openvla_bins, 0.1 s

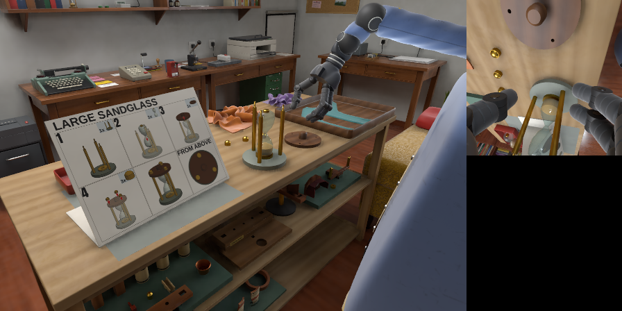R 250 -162 1109, -50 82 27, 54 54 -65, 69, tips 0 -47 177, 15 45 178, -15 46 178. Base. Camera 493, -1 -90 -44

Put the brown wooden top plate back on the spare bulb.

129 126 136 135 123 116 118 128 128 128 128 128 128 128 128 128 128 128 128
